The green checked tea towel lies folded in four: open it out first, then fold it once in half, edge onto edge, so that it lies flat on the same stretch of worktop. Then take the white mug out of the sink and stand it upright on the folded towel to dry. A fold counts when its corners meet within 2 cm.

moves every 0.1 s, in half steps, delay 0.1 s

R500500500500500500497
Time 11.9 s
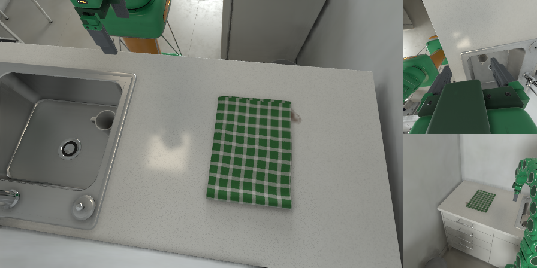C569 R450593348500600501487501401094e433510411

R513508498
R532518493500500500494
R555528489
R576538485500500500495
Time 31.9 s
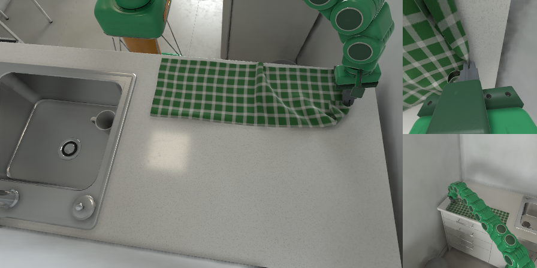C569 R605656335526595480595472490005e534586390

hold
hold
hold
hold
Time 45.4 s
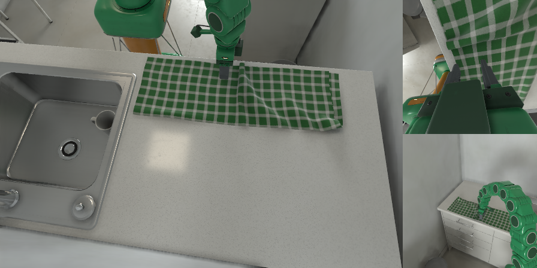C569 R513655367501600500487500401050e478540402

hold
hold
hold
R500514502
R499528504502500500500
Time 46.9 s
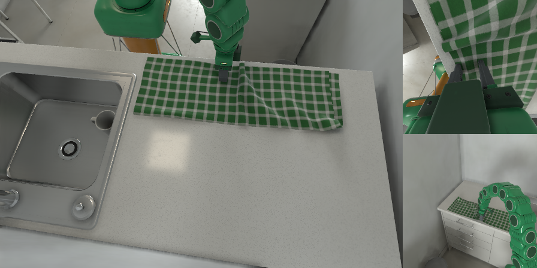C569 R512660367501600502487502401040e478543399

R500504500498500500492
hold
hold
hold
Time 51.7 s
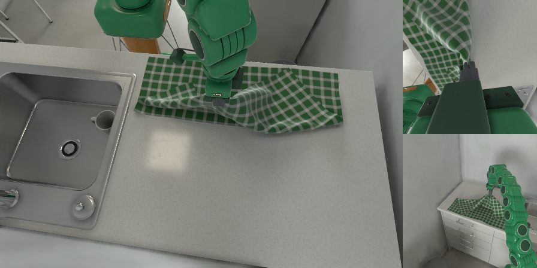C569 R506623317501600501487501401003e474543376

R487546412496500501500e512570435
R490560417494500499500e509574439
R491572427e505578448
R491580437494500499500
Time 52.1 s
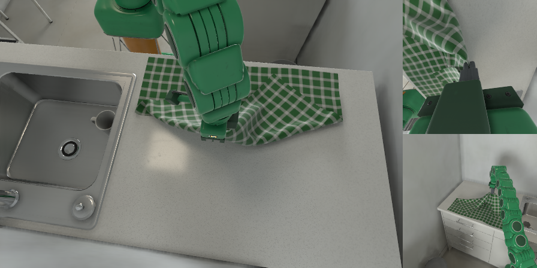C569 R504633298501600499487499401003e478559361

R492584454
R498576467
R500564480
R500554488
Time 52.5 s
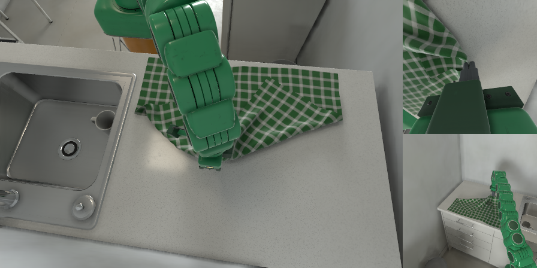C569 R502649288501600497487497401003e479574353

R499530494
R498510498
hold
hold
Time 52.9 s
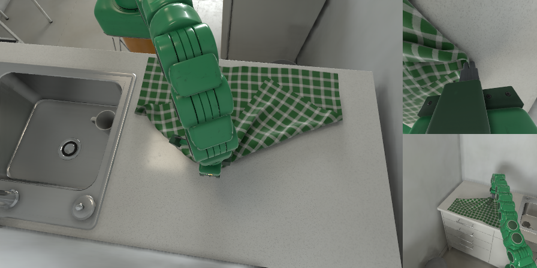C569 R502657286501600496487497401003e479578352

hold
R500500500500500500513
hold
hold
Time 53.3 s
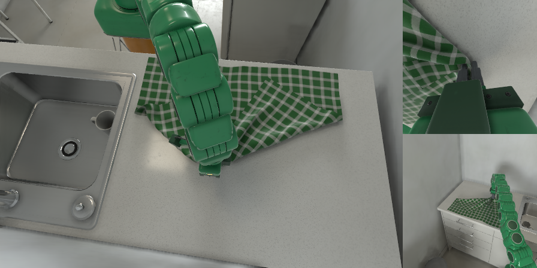C569 R502657286501600496487497401016e479578352

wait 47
R500500500500500500514
hold
hold
R500498500
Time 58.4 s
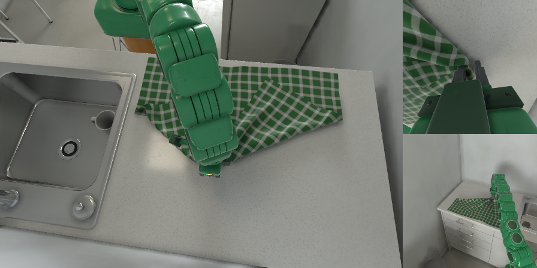C569 R502657286501600496487497401030e479578352

hold
hold
R500498500
R500482498498500500500
R499460494496502497503
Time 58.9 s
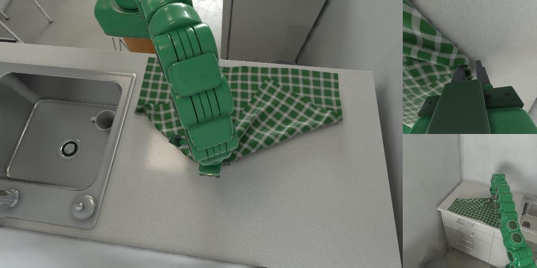C569 R502656286501600496487497401030e479578352

R495444503496510497503
R491440517498520498500
R488456530500528498500
R485478540502534500503
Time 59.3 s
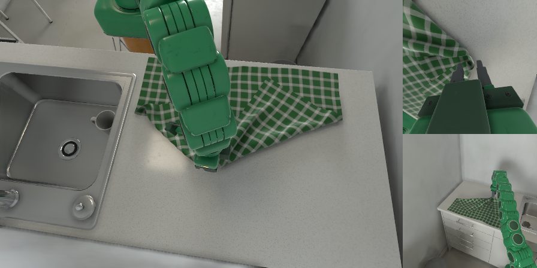C569 R501645288503600494477494403033e477570355

R486494546502536500500
R487498549504536501500
R488494545504536499500
R488498547504536499504
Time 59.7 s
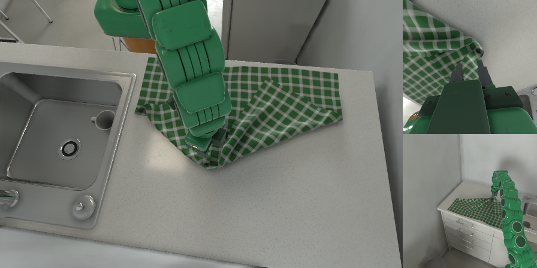C569 R498643298501600494451496413036e473560362

R486496546504536499500
R486500546504536501500
R488496543504536499500
R488496547504536499503
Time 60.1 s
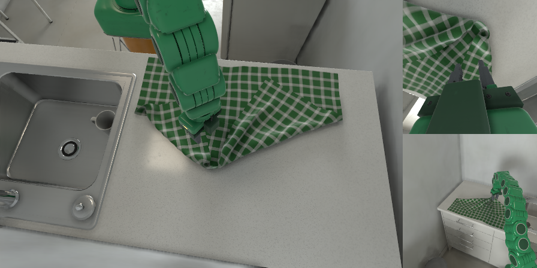C569 R495643308500600496429497429040e468553368

R486500546504538499500
R485506548504536499500
R486508544504536499500
R485518548504536499500
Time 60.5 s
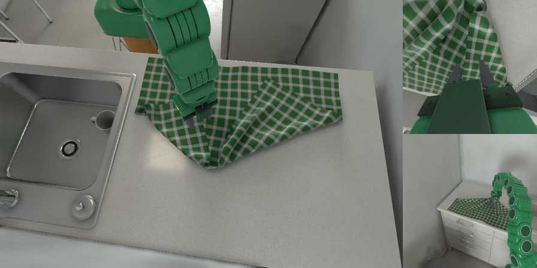C569 R492643318501600497413499451043e463548374

R483528548504536499500
R484534546505534497503
R485534536503528496500
R489534528503520496500
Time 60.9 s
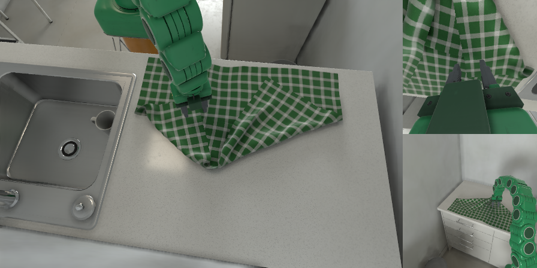C569 R489650328502600499403501476046e458546377

R495520515502510498500
hold
hold
R500500500500500500500
R500502500
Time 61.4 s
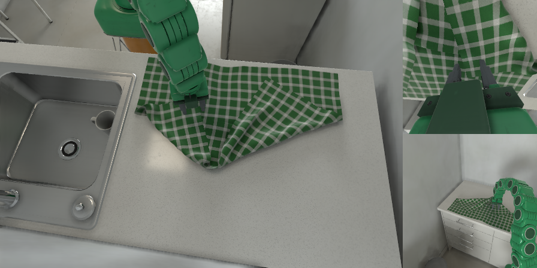C569 R488653331502600500402502483046e457546378

R499516506500498500500
R498530512500496500500
R499530508
R500522502
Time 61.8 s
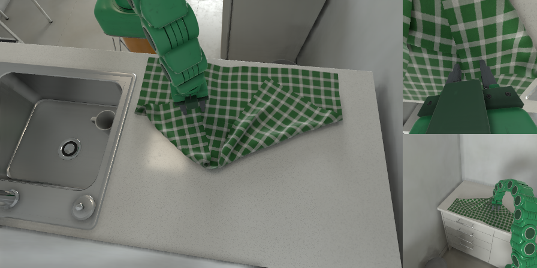C569 R488658333502600500402502481046e457548378

R500512500
hold
hold
R500506500500500498492
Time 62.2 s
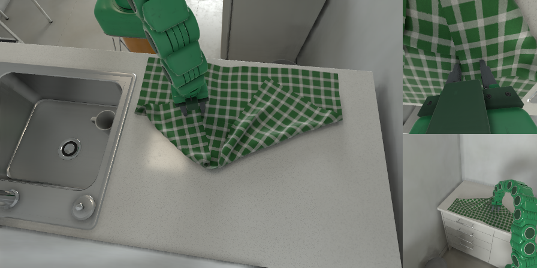C569 R488660333502600500402502481045e457549377

hold
hold
hold
R502504500502500498490
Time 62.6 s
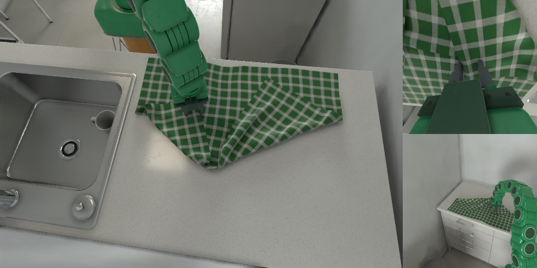C569 R487660332502600499402502481038e457549377

R502504500502500498490
hold
hold
R502504500500500498494
hold
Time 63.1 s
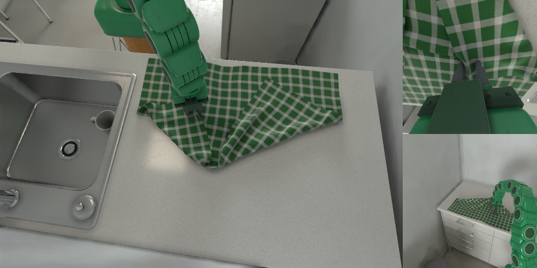C569 R487660332502600500402502481028e457549377

hold
hold
R500504502500498500492
hold
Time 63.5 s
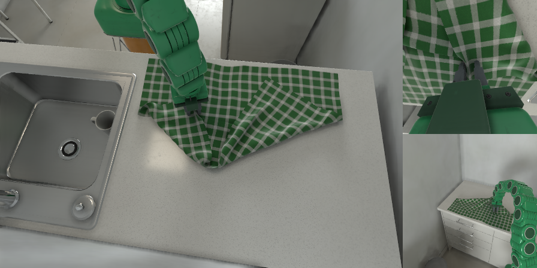C569 R487660332502600500402502481016e457549377

R502504500502500498500
hold
R502504500500500500494
R502504500500500500500
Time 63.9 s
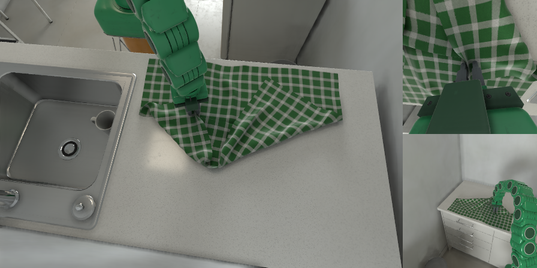C569 R487660332502600500402502481009e457549377

R500504500500500498495
hold
R500504502
R500504502502500500500
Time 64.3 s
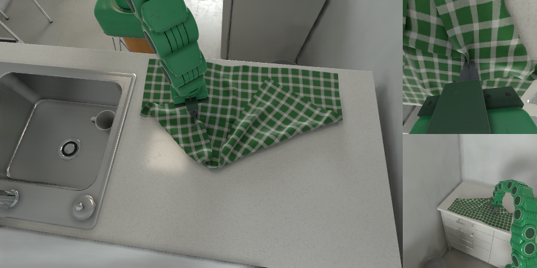C569 R488660332503600500402503481003e457549377

hold
hold
R496484497500498500500
R493460493500494502500
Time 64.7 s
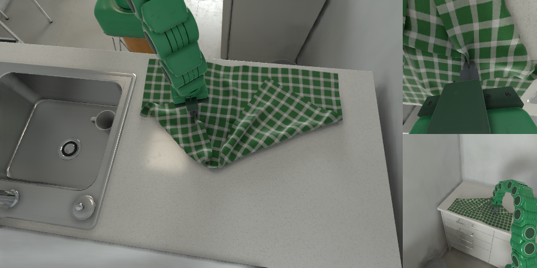C569 R487659333502600500402502481003e457549377

R489434484499490504500
R482422476499484504500
R469424468499476504500
R461428456500470502500
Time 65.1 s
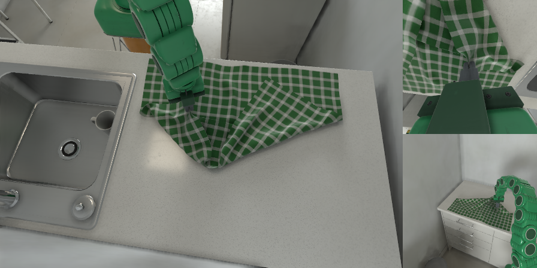C569 R484645328501600499404501471003e455543379

R455442453500466502500
R456456450500464502500
R456468450500464502500
R455476447500464502500
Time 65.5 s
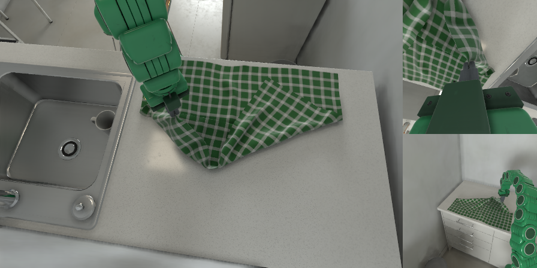C569 R475633318501600500415501447003e449541377

R454486449498464502500
R455490447498464502500
R454498449498464502500
R455504447498464502500
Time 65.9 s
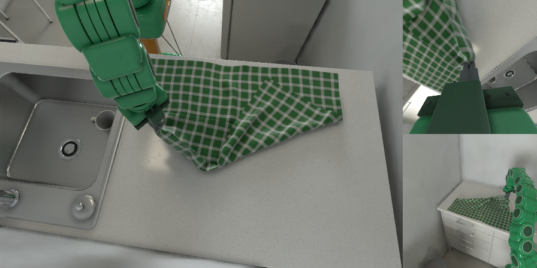C569 R465630307501600500432500427003e446544370

R454512449498462502500
R454516449498462502500
R454526449498464502500
R456536450498464502500
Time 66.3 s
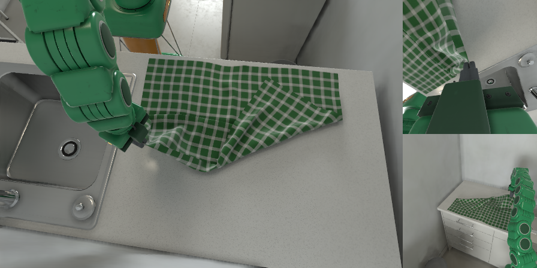C569 R455633296501600500455500411003e444550363

R456546450498464502500
R460562452498466502500
R466566461498474502500
R477566471498482500500
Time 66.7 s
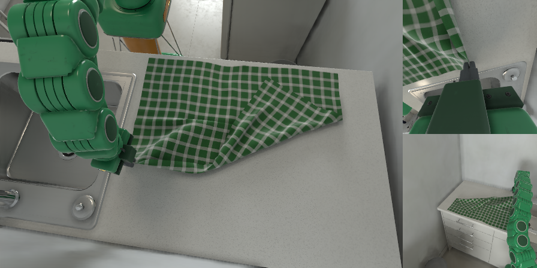C569 R446644286500600499478500402003e442562353

R483560481498488500500
R490546490498492500500
R496526497
R498508498
